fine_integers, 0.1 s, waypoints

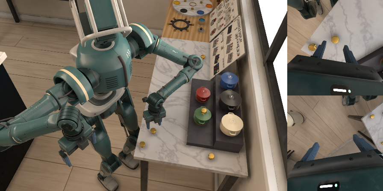R 275 -381 380, 0 0 -100, 0 100 0, 110. L 292 56 78, 0 1 -100, 49 87 0, 56. Base. Camera 737 -598 1216, -41 52 -75, 78 63 1
27502,-38121,37963,4,31411,9,11000,29168,5577,7827,-7933,-30368,-82,5580,0,0,0

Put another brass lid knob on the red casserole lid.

27497,-38125,37941,3,31418,5,11000,28951,5475,5971,-6314,-30809,-20,5580,-5,-17,-3
